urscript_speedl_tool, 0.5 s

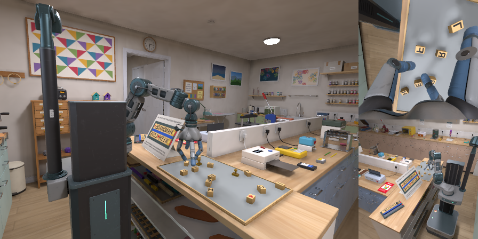R 61 303 868, -1 100 0, 100 1 7, 27, tips 0 -23 158, 124 0 138, 0 23 158, -124 0 138. Base. Camera 417, 0 13 99, 100 -3 0

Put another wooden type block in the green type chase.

speedl(in_tool([-0.153, 0.133, 0.030, -0.01, -0.01, 0.76]), a=5)
rq_move(213)
set_thumb([0.000, 0.000, 0.000])
set_index([0.000, 0.000, 0.000])
set_middle([0.000, 0.000, 0.000])
set_ring([0.000, 0.000, 0.000])
set_base([0.000, 0.000, 0.000])
